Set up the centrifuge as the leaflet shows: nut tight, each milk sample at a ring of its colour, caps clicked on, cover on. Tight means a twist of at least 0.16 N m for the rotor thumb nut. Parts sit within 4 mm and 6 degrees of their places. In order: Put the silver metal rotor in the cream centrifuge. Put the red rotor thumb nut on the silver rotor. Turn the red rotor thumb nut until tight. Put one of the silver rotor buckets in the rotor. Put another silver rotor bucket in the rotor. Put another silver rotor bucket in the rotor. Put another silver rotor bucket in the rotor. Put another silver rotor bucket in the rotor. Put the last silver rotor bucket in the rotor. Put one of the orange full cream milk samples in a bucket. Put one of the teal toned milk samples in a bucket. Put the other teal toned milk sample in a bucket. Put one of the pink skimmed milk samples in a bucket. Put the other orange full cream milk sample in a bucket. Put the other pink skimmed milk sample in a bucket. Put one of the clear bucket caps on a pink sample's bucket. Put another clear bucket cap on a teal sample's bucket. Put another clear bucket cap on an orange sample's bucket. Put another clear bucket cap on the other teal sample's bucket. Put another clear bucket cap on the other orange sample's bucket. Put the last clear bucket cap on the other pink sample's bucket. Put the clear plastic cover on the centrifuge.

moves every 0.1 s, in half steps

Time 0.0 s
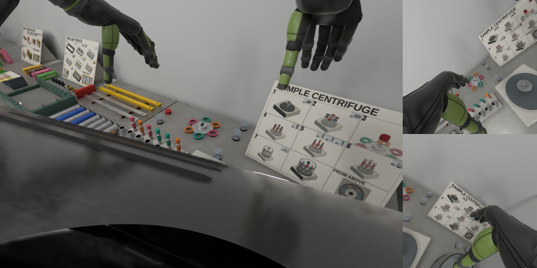C539 R542533332500600500566500575096t515488623i521606624m504606625r487607622l472604602e565516254 L462539354500600500434500425096t515512623i521394624m504394625r487393622l472396602e389536315

R502498498 L502498498
hold
R504500498 B500501500
R506500496 B499502500
R508498496 B499503500
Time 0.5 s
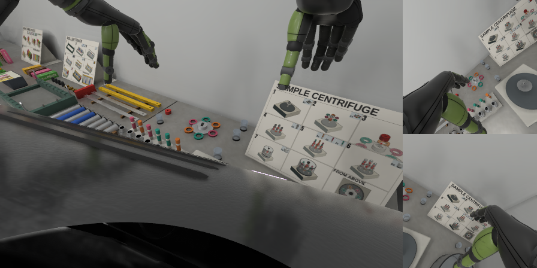C539 R542534332500600500566500575096t515488623i521606624m504606625r487607622l472604602e565516254 L461539354500600500433500425096t515512623i521394624m504394625r487393622l472396602e389536315

R508498496 B499503500
R510498495 B499504500
R512500495 B498505500
R514500493 B498506500
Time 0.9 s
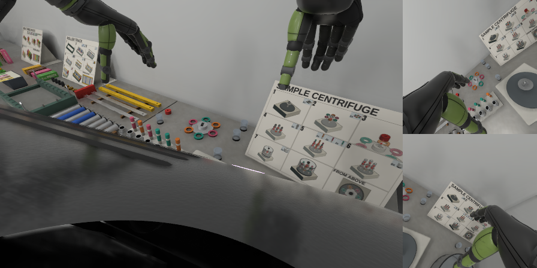C539 R542534332500600500566500575096t515488623i521606624m504606625r487607622l472604602e564516254 L460539355500600500433500425096t515512623i521394624m504394625r487393622l472396602e387536316

R514498493 B497507500
R515498491 B497507500
R517498491 B497508500
R519498491 B497509500
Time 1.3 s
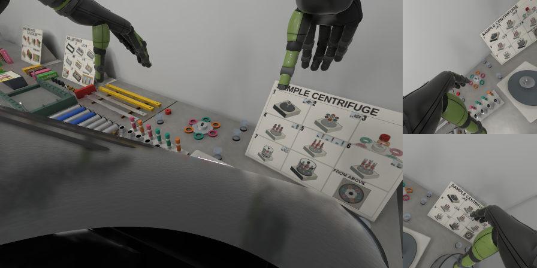C539 R542533331500600500566500575096t515488623i521606624m504606625r487607622l472604602e564516253 L456539356500600500434500425096t515512623i521394624m504394625r487393622l472396602e384536317

R521498491 B497510499
R521500491 B497510499
R523500490 B496511500
R525498488 B496512500
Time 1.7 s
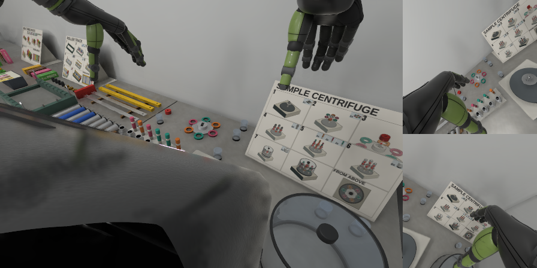C539 R543534332500600500567500575096t515488623i521606624m504606625r487607622l472604602e563517253 L452539358500600500433500425096t515512623i521394624m504394625r487393622l472396602e380536319

R523498487 B496512500
R525498488 B495512500
R529500488 B495513500
R527498486 B495514500
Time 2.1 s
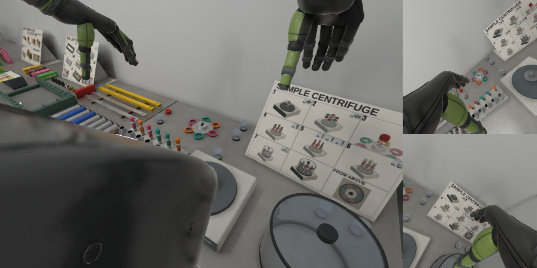C539 R543534331500600500567500575096t515488623i521606624m504606625r487607622l472604602e561518252 L447539360500600500433500425096t515512623i521394624m504394625r487393622l472396602e375536321

R527498486 B495514500
R529500486 B495515500
R533498486 B495515499
R531498486 B495515499
